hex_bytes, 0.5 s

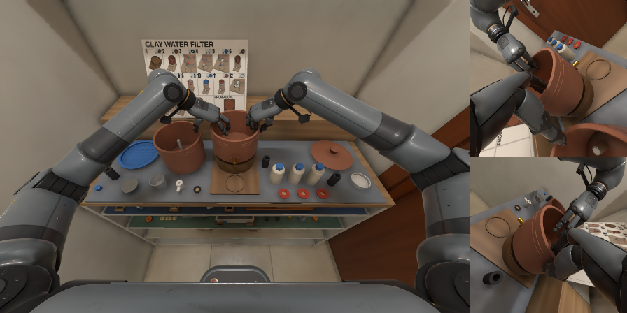R 87 390 460, -1 97 26, -100 -1 0, 2, tips 17 37 123, 24 54 126, 6 56 125, -14 61 121. L -90 392 459, 0 97 26, -100 0 0, 96, tips 17 12 122, 29 -102 125, 6 -107 125, -13 -40 66. Base. Head 0 50. Camera 582, 0 77 64, 100 0 0

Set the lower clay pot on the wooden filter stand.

8057FF81A800800800E9E7B866F8A981994B8808008A68438028438078008008008008008000008008008008008008008008008007FF801812800800800800800
